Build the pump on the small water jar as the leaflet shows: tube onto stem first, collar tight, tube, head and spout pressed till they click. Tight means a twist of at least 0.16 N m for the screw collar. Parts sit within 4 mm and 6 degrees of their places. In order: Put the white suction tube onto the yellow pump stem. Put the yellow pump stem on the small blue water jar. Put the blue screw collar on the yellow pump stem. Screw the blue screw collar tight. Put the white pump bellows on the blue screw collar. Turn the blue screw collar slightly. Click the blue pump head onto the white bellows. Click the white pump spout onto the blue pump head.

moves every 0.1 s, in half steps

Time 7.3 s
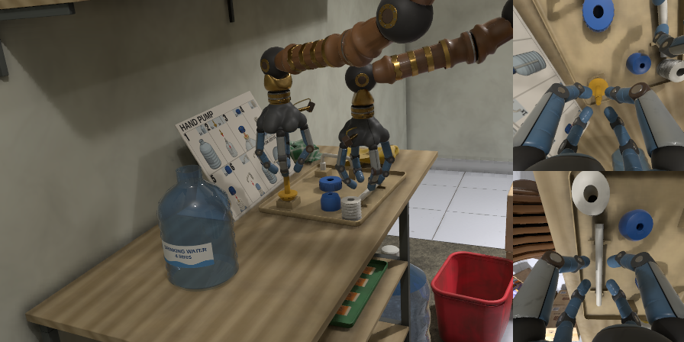C519 R561644614500600500477500597052t500464679i536500679m500536679r464500679e661542603 L508630616501600500599499489040t500530679i530500679m500470679r471500679e572529539

R500522498 L502540499
R500522498 L502540499
R502520499 L502538499
R502518499 L502532499
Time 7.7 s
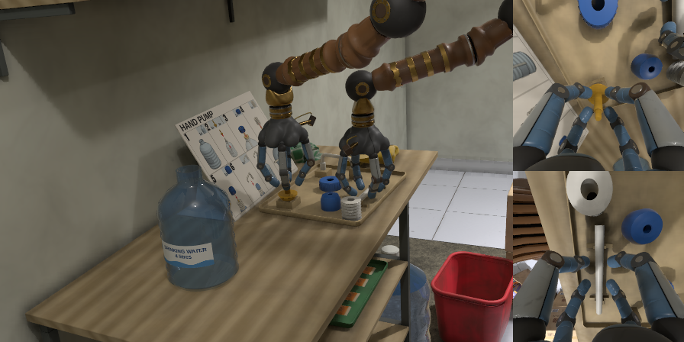C519 R561649614500600500477500597052t500464679i536500679m500536679r464500679e659542603 L508639616500600500599500489040t500530679i530500679m500470679r471500679e570527542

R502512500 L503522497
R502506500 L503512497
hold
R502500499
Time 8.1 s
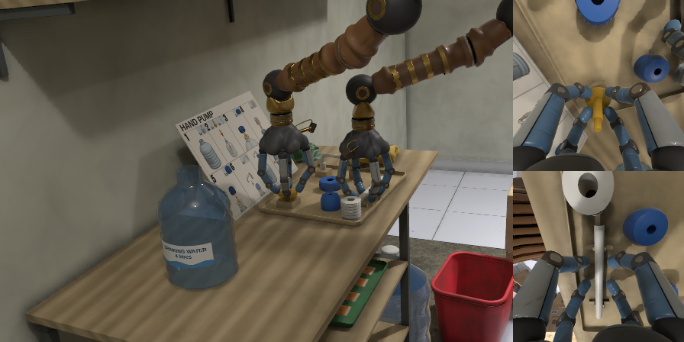C519 R561652614500600500477500597052t500464679i536500679m500536679r464500679e658542604 L508643616500600500599500489040t500530679i530500679m500470679r471500679e569526544

hold
hold
R500498500t500503500i497500500m500497500r503500500 L500498502t500496499i497500500m500503500r503500500
R498496501t500504500i495500500m500495500r505500500 L498498501t500494499i496500500m500504500r504500500
